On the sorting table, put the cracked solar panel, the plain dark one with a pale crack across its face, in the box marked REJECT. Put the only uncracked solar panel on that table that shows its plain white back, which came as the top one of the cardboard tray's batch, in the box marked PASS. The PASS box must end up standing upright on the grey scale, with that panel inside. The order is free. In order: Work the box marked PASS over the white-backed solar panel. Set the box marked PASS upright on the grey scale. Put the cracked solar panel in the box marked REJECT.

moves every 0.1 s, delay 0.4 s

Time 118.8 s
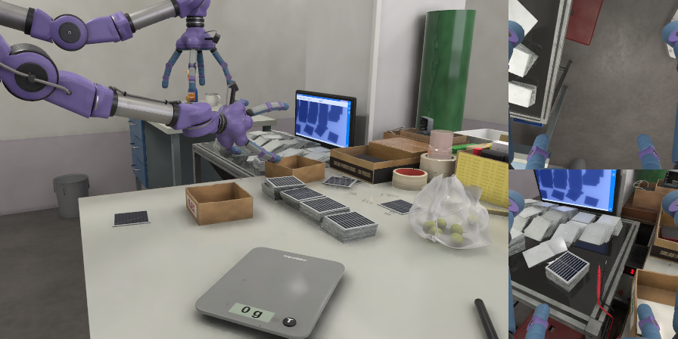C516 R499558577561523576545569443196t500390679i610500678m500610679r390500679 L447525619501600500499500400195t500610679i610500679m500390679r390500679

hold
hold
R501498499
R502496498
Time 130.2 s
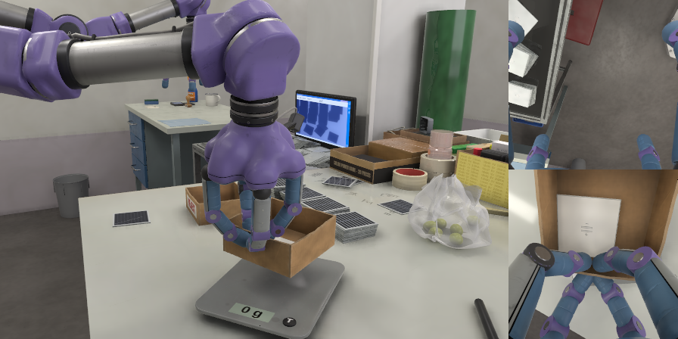C516 R497564391498598520519520404008t500484675i513499675m499511674r490499674 L447525619501600500499500400195t500610679i610500679m500390679r390500679

R500521500t501503499r514499490
R500518500t501503499i493505496m500485490r514500491
R501512500t501503498i492505495m501488492r514500490
R501507499t501504497i489504493r511501493
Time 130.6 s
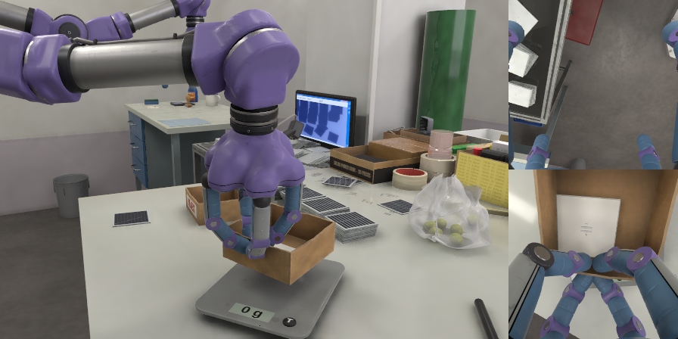C516 R497568391498598520519520404008t500484675i513499675m499511674r490499674 L447525619501600500499500400195t500610679i610500679m500390679r390500679

R501506499t501504498
Rt501503499i492505495r514500491
R500502500t501504498i490505494m501489493r511501493
Rt501504498
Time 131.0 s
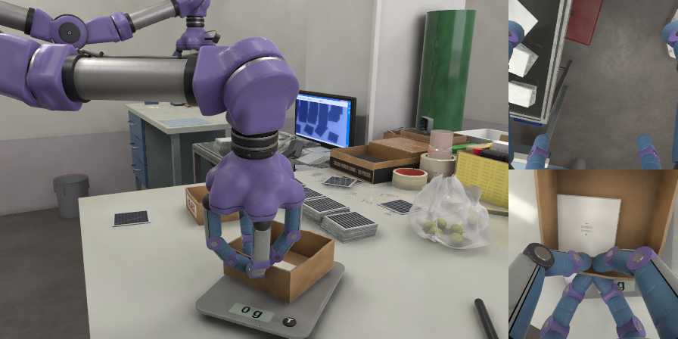C516 R497575392498598520519520404008t500484675i513499675m499511674r490499674 L447525619501600500499501400195t500610679i610500679m500390679r390500679

Rt501504498
Rt501504498
Rt501503498i493504496m501492495r508501495
Rt500501500i498501499m500498499r502500499
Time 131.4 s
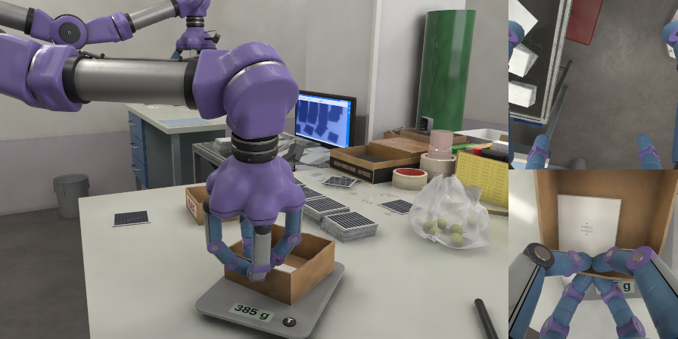C516 R497576391498598519519519404008t500484675i513499674m499510674r489499674 L447525619501600500499500400195t500610679i610500679m500390679r390500679

Rt500499500i501500500m500501500r499500500
Rt500496500i504500500m500503500r497500500
Rt500494500i507501500m500507500r493500500
Rt500486502i515502503m501514503r485501503
